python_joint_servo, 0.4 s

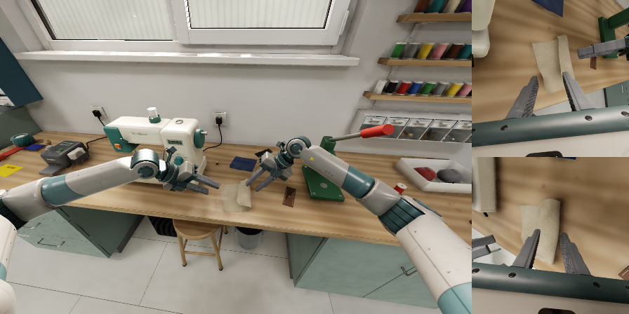R joints 63 27 -62 92 -95 76 -124, 640 -8 55, 0 56 -83, 0 -83 -56, 42. L joints 60 60 -66 124 75 -52 69, 571 161 92, 35 -60 -72, 0 -76 64, 50. Torso joints 629. Base. Camera 142 11 588, 79 9 -61, 11 -99 0
right.servo_j([1.105, 0.477, -1.087, 1.613, -1.658, 1.322, -2.166])
right.gripper.move(0.042)
left.servo_j([1.044, 1.040, -1.156, 2.171, 1.313, -0.902, 1.198])
left.gripper.move(0.050)
torso.move(0.629)
base.move(0.000, 0.000, 0.000)

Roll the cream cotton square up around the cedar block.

right.servo_j([1.082, 0.560, -1.077, 1.758, -1.729, 1.284, -2.077])
right.gripper.move(0.046)
left.servo_j([1.104, 0.947, -1.186, 2.144, 1.274, -1.032, 1.252])
left.gripper.move(0.053)
